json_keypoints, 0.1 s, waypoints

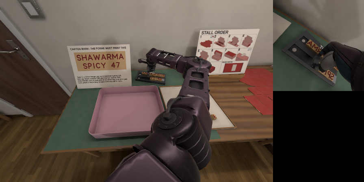R 411 -569 58, -11 20 -97, 47 -86 -22, 14, tips 13 21 104, 12 55 106, 5 38 53, -9 36 47, -18 35 43. Base. Head -49 49. Camera 101 -63 524, 43 -50 -75, -76 -65 0
{"arm": {"points": [423.5, -593.2, 174.8, 403.0, -555.0, 61.6, 418.7, -583.7, 54.1], "thumb": [12.7, 20.5, 104.3], "index": [12.4, 55.4, 105.7], "middle": [5.2, 38.1, 52.7], "ring": [-8.8, 35.6, 46.8], "little": [-18.5, 35.5, 42.5]}, "base": [0.0, 0.0, 0.000], "head": [-0.860, 0.849]}

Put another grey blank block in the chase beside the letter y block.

{"arm": {"points": [423.4, -593.1, 159.2, 406.1, -561.0, 44.4, 415.5, -578.2, 39.9], "thumb": [14.5, 38.9, 98.7], "index": [15.5, 36.0, 99.3], "middle": [5.2, 38.1, 52.6], "ring": [-8.1, 34.9, 47.4], "little": [-18.0, 35.0, 42.9]}, "base": [-0.1, -0.1, 0.000], "head": [-0.858, 0.849]}
